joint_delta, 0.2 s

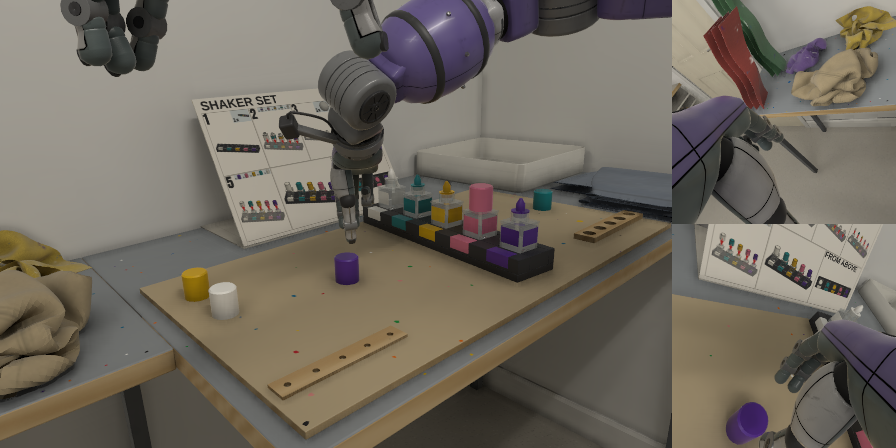R joints 120 6 -119 66 -107 85 -58, 620 -82 92, -1 -1 -100, 52 -85 0, 48, tips 15 15 124, 24 79 125, 6 78 125, -10 40 66. L joints 103 77 -45 127 73 -103 60, 431 330 331, 0 1 -100, -94 -34 0, 96, tips 15 12 123, 21 -106 124, 4 -106 125, -13 -107 122. Torso joints 437. Base. Camera 260 528 318, 51 -81 -30, -85 -52 -5

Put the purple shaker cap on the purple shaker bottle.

R481499491497476462488499i500500500m500500500r500500499 L500500500499500501499500 B500500500
